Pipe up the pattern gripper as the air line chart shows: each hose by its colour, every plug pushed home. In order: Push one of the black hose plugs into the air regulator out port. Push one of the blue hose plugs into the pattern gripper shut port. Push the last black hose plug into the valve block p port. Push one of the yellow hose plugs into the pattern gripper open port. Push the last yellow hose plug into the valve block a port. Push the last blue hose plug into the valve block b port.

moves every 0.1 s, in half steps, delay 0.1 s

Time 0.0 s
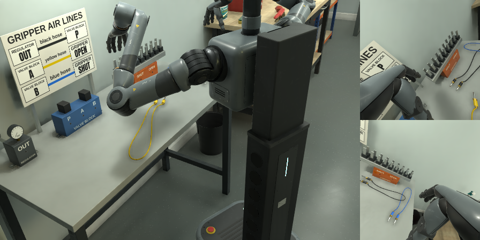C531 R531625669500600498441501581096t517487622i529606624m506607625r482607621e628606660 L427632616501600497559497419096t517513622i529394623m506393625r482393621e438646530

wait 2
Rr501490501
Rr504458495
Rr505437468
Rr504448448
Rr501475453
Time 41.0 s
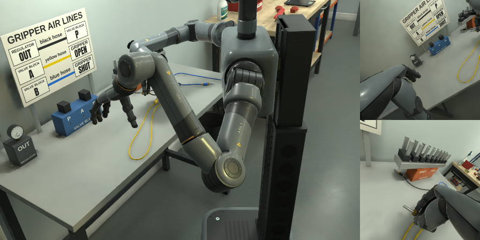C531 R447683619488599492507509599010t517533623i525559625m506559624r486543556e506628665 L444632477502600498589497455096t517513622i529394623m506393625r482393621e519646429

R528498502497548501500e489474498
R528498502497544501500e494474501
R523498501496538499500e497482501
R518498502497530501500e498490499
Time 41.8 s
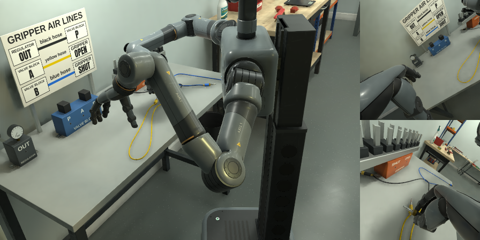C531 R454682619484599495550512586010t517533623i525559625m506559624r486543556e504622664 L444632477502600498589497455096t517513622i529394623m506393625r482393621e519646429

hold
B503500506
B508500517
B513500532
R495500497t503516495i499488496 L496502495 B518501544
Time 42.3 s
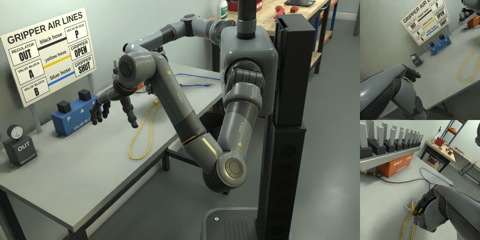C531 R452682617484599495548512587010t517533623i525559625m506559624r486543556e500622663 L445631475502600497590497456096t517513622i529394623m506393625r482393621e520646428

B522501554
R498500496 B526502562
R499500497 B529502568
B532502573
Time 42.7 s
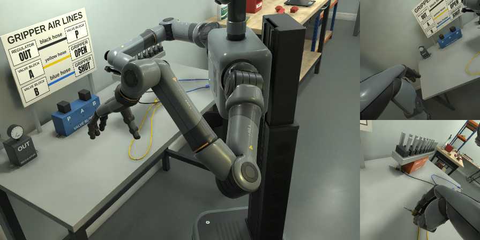C531 R433682599485599493534512593010t517533623i524558625m506559624r486543556e474622652 L448631457502600498596497471096t517513622i529394623m506393625r482393621e530646423

L499502497 B533502574
B533502577
B532503577
B531502574
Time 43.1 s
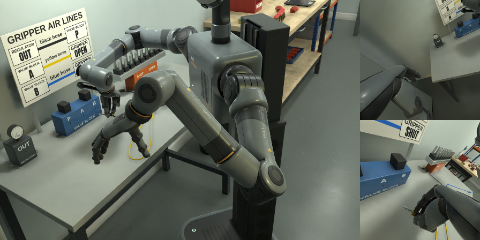C531 R410682568488599490512512598010t516533623i524558625m506559624r486543556e438622628 L456632433503600498600497493096t517513622i529394623m506393625r482393621e544646418

B530502567
B526502558
B522501551
B518501539
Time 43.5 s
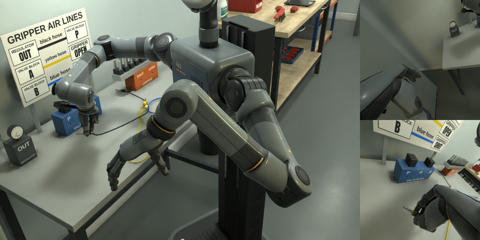C531 R396682535490599487492512599010t516533623i524558625m506559624r486543556e411622600 L470632412503600499599497514096t517513622i529394623m506393625r482393621e559646416

R502498504 L502498504 B513501528
L499498504 B507501517
R501498506
R501498506
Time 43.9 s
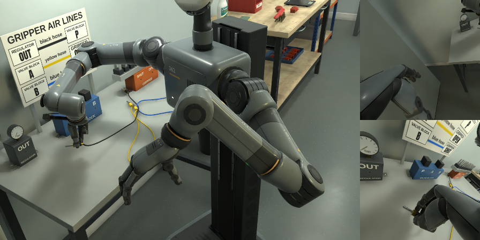C531 R392682519491599487483512598010t517533623i524558625m506559624r486543556e401622586 L477632404503600500597497523096t517513622i529394623m506393625r482393621e565646417

L499498504
hold
hold
hold
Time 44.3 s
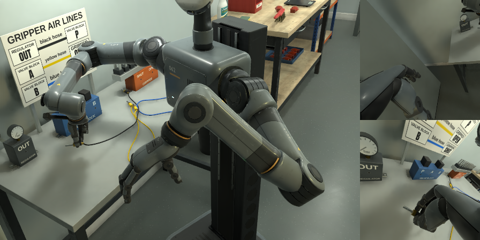C531 R392682520491599486483512598010t517533623i524558625m506559624r486543556e401622587 L476632405503600499597497523096t517513622i529394623m506393625r482393621e565646416

hold
L502498501
hold
hold
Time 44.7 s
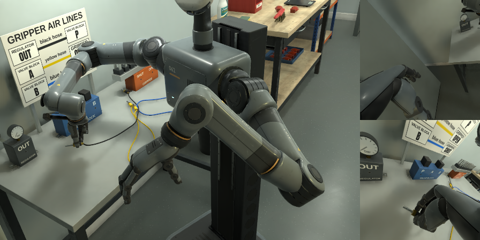C531 R393682520491599486483512598010t517533623i524558625m506559624r486543556e401622587 L476632405503600499597497523096t517513622i529394623m506393625r482393621e565646416

R486504488498512499500e495494489 B500500500
R470506477496526499500e491492470
R457508466493534500500e490494462
R450512459491540499500t504516495i499488495e489490456
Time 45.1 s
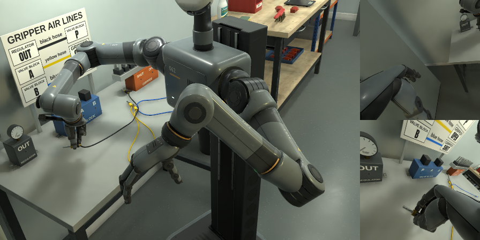C531 R389683518490599486492513599010t517533623i524558625m506559624r486543556e400621584 L477631405503600499597497523096t517513622i529394623m506393625r482393621e565646416

R446512459491544499500e489486452
R445510460492544502500e492490451
R444514462491544503500e494498455
R442518468491544503500e496512456
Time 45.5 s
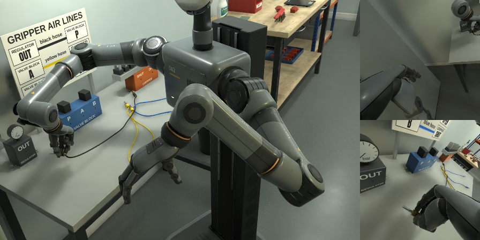C531 R377685509486598484523519595009t517532624i524557625m506559624r486543556e398619573 L476632405503600499597497523096t517513622i529394623m506393625r482393621e565646417

R445520489492538504500
R452520511495530504500
R460516524496516502500
R467506524
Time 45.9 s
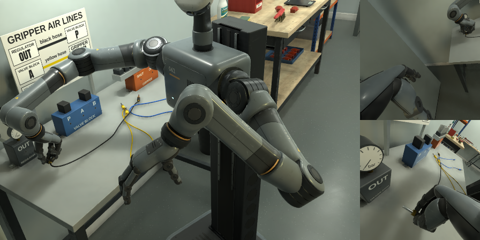C531 R365690505479597485549524584009t517532624i524557625m506559624r486543556e398622567 L476632405503600499597497523096t517513622i529394623m506393625r482393621e565646416

R481500514499500502500
hold
hold
hold
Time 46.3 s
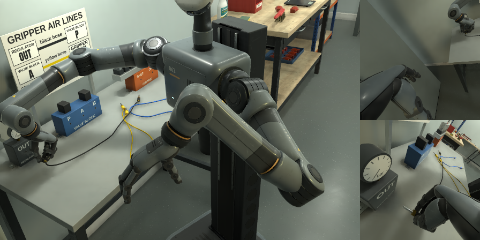C531 R360690509478596484551525582009t517532624i524557625m506559624r486543556e398622569 L476632405503600499597497523096t517513622i529394623m506393625r482393621e565646416

hold
hold
hold
R490500508500502500500
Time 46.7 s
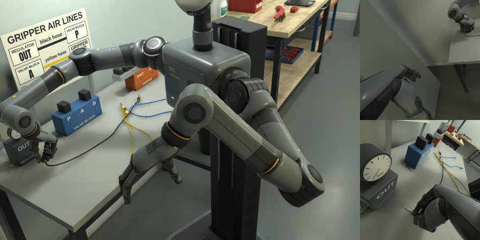C531 R361690508478596484551525582009t517532624i524557625m506559624r486543556e398622569 L476632405503600499597497523096t517513622i529394623m506393625r482393621e565646416

R477500516500504500500
R472500520500506500500
R472500520
R473498518500504500500
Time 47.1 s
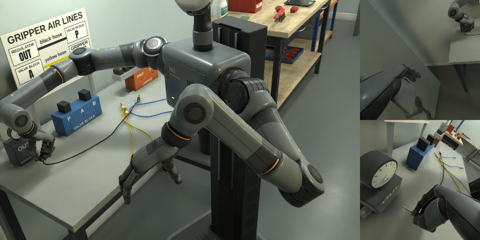C531 R357690511478596484553525581009t517532624i524557625m506559624r486543556e398621569 L476632405503600499597497523096t517513622i529394623m506393625r482393621e565646416

R474498517502504501500
R479500513
R483500510499502502500
R488500507
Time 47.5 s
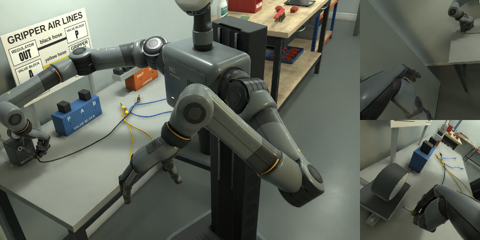C531 R351691515477596486554525580009t517532624i524557625m506559624r486543556e398621569 L476632405503600499597497523096t517513622i529394623m506393625r482393621e565646416

R491500506500500500500
R494500506
R495498504t502516495m500495498
R496498502
